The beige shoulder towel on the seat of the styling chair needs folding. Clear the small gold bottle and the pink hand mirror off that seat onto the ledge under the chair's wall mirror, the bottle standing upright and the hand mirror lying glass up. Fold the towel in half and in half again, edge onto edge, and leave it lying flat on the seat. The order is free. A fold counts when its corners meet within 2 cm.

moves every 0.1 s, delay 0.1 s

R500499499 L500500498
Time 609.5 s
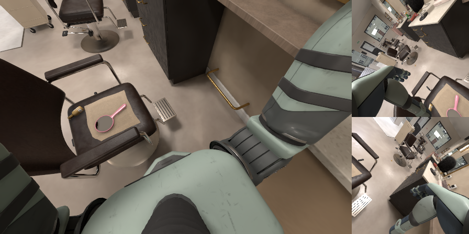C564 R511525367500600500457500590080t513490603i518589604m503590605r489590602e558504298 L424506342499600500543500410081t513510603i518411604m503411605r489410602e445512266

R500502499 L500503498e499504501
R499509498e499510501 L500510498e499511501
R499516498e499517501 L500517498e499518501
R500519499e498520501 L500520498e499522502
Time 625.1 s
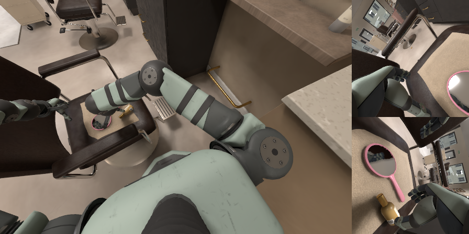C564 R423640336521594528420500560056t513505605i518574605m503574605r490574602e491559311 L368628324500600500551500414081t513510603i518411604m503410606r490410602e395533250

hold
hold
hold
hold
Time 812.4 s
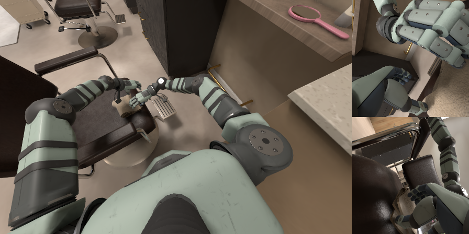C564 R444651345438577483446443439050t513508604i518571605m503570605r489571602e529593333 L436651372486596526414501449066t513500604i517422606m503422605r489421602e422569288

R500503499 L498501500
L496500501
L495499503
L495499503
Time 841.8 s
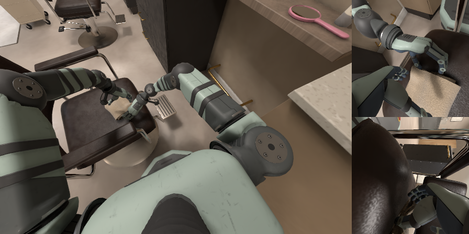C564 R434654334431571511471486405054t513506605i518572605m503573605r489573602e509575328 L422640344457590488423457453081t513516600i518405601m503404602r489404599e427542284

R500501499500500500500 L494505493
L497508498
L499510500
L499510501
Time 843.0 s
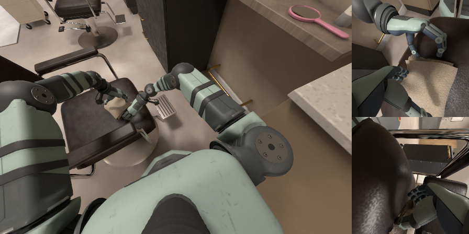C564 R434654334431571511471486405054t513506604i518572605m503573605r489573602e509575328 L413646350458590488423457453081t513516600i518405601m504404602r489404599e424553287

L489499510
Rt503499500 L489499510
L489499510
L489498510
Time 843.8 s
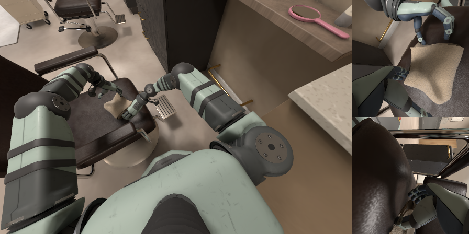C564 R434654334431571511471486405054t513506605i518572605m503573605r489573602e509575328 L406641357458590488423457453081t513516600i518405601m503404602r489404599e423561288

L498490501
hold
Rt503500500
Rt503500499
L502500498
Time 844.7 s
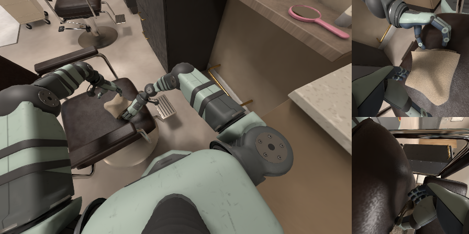C564 R434654334431571511471486405054t513506604i518572605m503573605r489573602e509575328 L409640353457590488423457453081t513516600i518405601m503404602r489404599e424552286

L513506486
L510510489
L506510493
Rt502500501 L502507497
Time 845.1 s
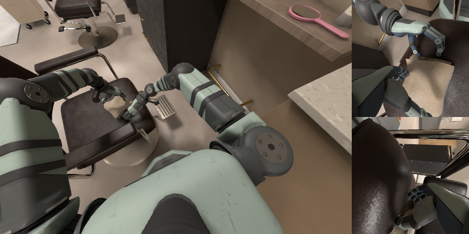C564 R434654334431571511471486405054t513506604i518572605m503573605r489573602e509575328 L413643348457590488423457453081t513516600i518405601m503404602r489404599e424549286

L501505498
L501504498
L503502496
L504501494
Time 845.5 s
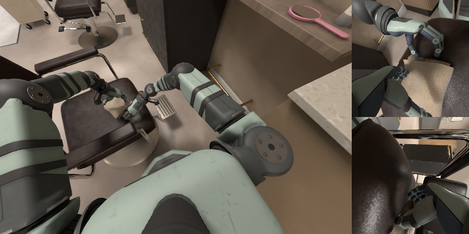C564 R434654334431571511471486405053t512506605i518572605m503573605r489573602e509575328 L414645347457590488423457453081t513516600i518405601m503404602r489404599e424549286

Rt503499500 L504499494
L503499494e496498498
L503499494
L503499494
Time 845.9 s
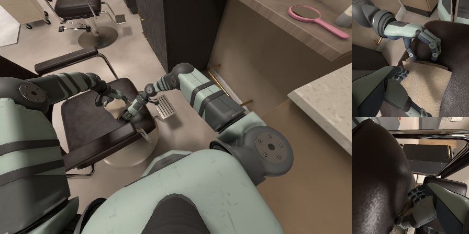C564 R434654334431571511471486405054t513506605i518572605m503573605r489573602e509575328 L415645345457590488423457453081t513516600i518405601m503404602r489404599e424547285

L503499496
hold
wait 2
L501499498
L502498497
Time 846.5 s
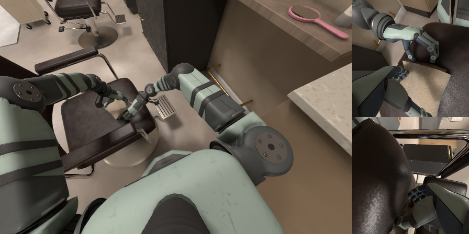C564 R434654334431571511471486405054t513506605i518572605m503573605r489573602e509575328 L416645344457590488423457453081t513516600i518405601m503404602r489404599e424546285

L502495498
Rt503499499 L502491499
L502489500
L504489501
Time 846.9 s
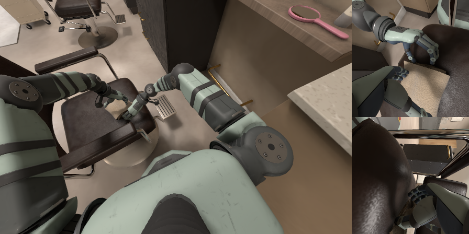C564 R434654334431571511471486405054t513506604i518572605m503573605r489573602e509576328 L417643343457590488423457453081t513516600i518405601m503404602r489404599e424544284

L510494505
L517498510
Rt503500501 L520501513
L520502512
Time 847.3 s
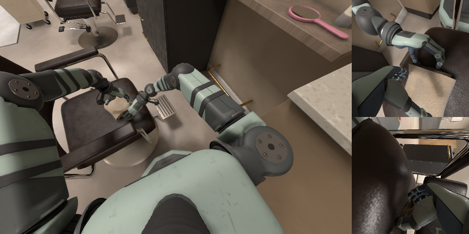C564 R434654334431571511471486405054t513506604i518572605m503573605r489573602e509576328 L422641347457590488423457453081t513516600i518405601m503404602r489404599e428545286

L514507509
L507512505
L503516503
L503515503
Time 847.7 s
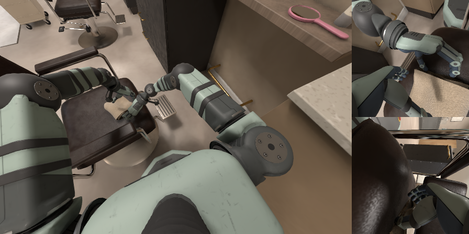C564 R434654334431571511471486405054t513506604i518572605m503573605r489573602e509575328 L427646350457590488423457453081t513516600i518405601m503404602r489404599e430550288

L502509501
hold
L500499500
hold
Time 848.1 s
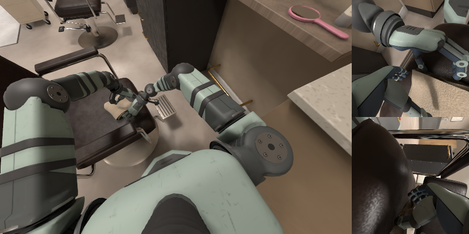C564 R434654334431571511471486405054t513506604i518572605m503573605r489573602e509575328 L427648351457590488423457453081t513516600i518405601m503404602r489404599e431552289

hold
L500502499
L499505498
L498507498
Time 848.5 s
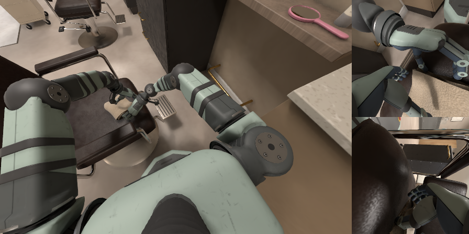C564 R434654334431571511471486405054t513506604i518572605m503573605r489573602e509575328 L427649351457590488423457453081t513516600i518405601m503404602r489404599e431553289

L498506498
L498503497
L499501495
L499500494
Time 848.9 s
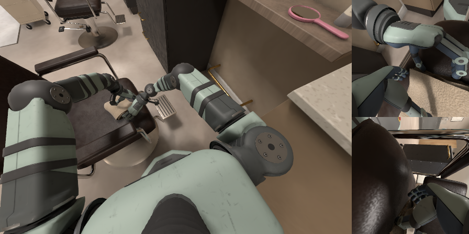C564 R434654334431571511471486405054t513506604i518572605m503573605r489573602e509575328 L426651350458590489423458453081t513516600i518405601m503403602r489404599e430553289

L499500493
L499500494
Rt502499500 L499500494
L499500494m501502500
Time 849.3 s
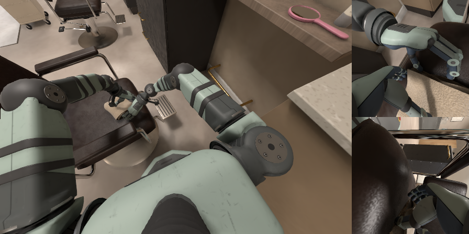C564 R434654334431571511471486405054t513506604i518572605m503573605r489573602e509576328 L426651348458590489423458453081t513516600i518405601m503403602r489404599e429551288

L499500494
hold
Lm501501501
hold
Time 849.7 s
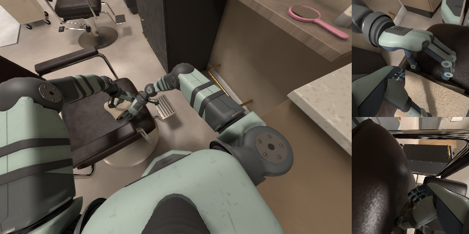C564 R434654334431571511471486405054t512506604i518572605m503573605r489573602e509576328 L426651347458590489423458453081t513516600i518405601m503405602r489404599e429550288

hold
L502500501m501501501
L505500502
L506500504
L506499504m501498500
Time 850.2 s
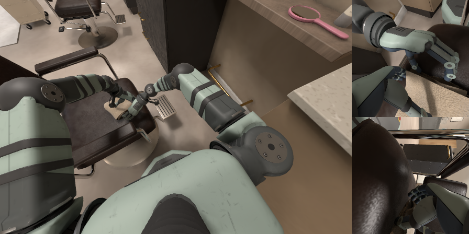C564 R434654334431571511471486405054t512506604i518572605m503573605r489573602e509576328 L428651348457590488423457453081t513516600i518405601m504406603r489404599e430551289

Rt503500500 L504496501
L501493498m500498499
L499491497m499499499
Rt503499501 L499492496
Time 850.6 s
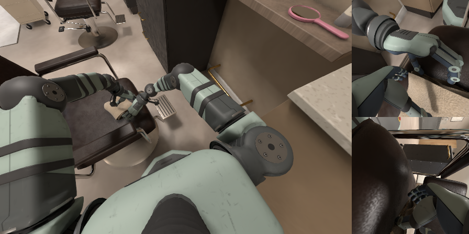C564 R434654334431571511471486405054t513506604i518572605m503573605r489573602e509575328 L428649348457590488423457453081t513516600i518405601m504404602r489404599e430549288

Lm499500500
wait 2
Rt503499500
L500498500
L498493504
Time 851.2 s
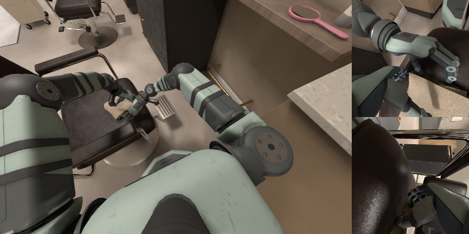C564 R434654334431571511471486405054t513506605i518572605m503573605r489573602e509575328 L428648347457590488423457453081t513516600i518405601m503404602r489404599e430548288

R500500499t503499499 L496488509
R500498499 L494488509
R502495499t503498499i500501500m500501500r500501500 L493492506
R504491498t502498500 L493494505
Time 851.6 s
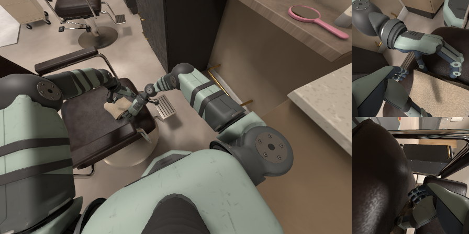C564 R434654333431571511471486405054t514506604i518573605m503573605r489573602e509574328 L426644351457590488423457453081t513516600i518405601m503404602r489404599e430548288

R506490498t499499500 L493494505
R507490498t498499500i500501500m500502500r500502500 L493494505
R506491498t498500500 L493494504
R504493498i500501500 L495496502
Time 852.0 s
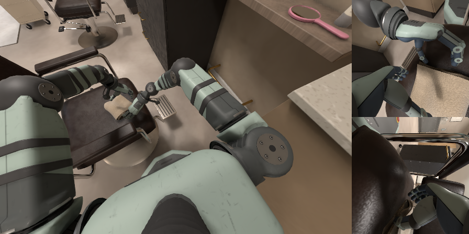C564 R437649333431571511471486405057t514504604i518574605m503574605r489575602e509569329 L422641353457590488423457453081t513516600i518405601m503404602r489404599e429550288

hold
hold
hold
R495504499t499503500i500499500r500498500 L506504495497500498500
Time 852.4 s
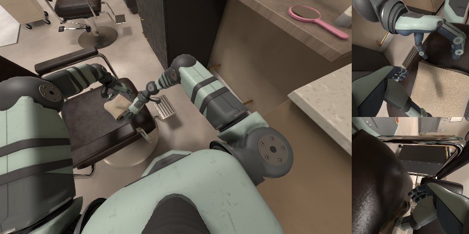C564 R437649333431571510471486405058t513504604i518574605m503575605r489575602e509568329 L422641353457590488423457453081t513516600i518405601m503404602r489404599e429550288

R491508499t499502500i500498500m500498500 L511510491494500496500
R493509499 L513513489492500495500
R497507500i500499500 L512513489492500496500
R499506501 L507510491495500497500
